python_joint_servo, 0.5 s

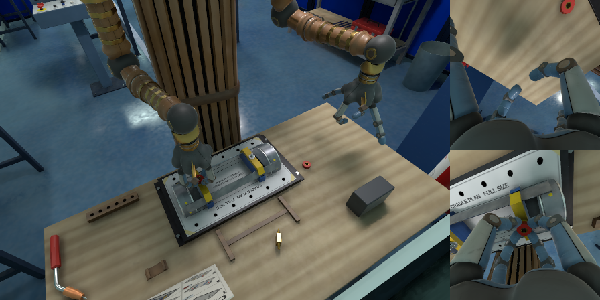R joints -20 -16 -5 114 -1 -98 163, 374 -89 111, -2 1 -100, -75 -66 1, 27, tips 0 -24 178, 22 -1 178, -1 23 178, -25 -1 178. L joints -31 -33 56 116 27 -96 85, 299 525 153, 0 0 -100, 20 -98 0, 31, tips 0 26 162, 146 0 157, 0 -25 163, -145 0 158. Torso joints 694. Base. Camera 885 -68 813, -65 11 -75, 23 97 -6
right.servo_j([-0.344, -0.278, -0.089, 1.981, -0.011, -1.714, 2.844])
right.gripper.move(0.027)
right.move_thumb(0.000, -0.024, 0.178)
right.move_index(0.022, -0.001, 0.178)
right.move_middle(-0.001, 0.023, 0.178)
right.move_ring(-0.025, -0.001, 0.178)
left.servo_j([-0.539, -0.570, 0.970, 2.030, 0.463, -1.672, 1.477])
left.gripper.move(0.031)
left.move_thumb(0.000, 0.026, 0.162)
left.move_index(0.146, 0.000, 0.157)
left.move_middle(0.000, -0.025, 0.163)
left.move_ring(-0.145, 0.000, 0.158)
torso.move(0.694)
base.move(0.000, 0.000, 0.000)

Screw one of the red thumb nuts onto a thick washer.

right.servo_j([-0.346, -0.277, -0.089, 1.983, -0.012, -1.719, 2.842])
right.gripper.move(0.041)
right.move_thumb(0.000, -0.032, 0.179)
right.move_index(0.031, -0.001, 0.178)
right.move_middle(-0.001, 0.031, 0.178)
right.move_ring(-0.032, -0.001, 0.179)
left.gripper.move(0.032)
left.move_index(0.146, 0.000, 0.158)
left.move_middle(0.000, -0.026, 0.162)
left.move_ring(-0.146, 0.000, 0.158)
